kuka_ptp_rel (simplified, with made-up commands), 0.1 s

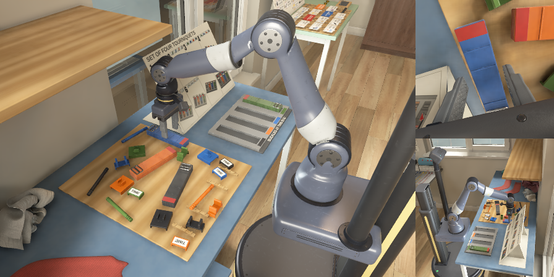R joints -3 39 72 0 69 12, 569 26 53, 0 0 -100, 17 99 0, 49. Torso joints 325. Base. Camera 138 769 698, 28 -73 -63, -93 -37 0

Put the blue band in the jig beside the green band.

PTP_REL {A1 -0.04, A2 0.48, A3 0.13, A4 -0.10, A5 -0.36, A6 0.08}
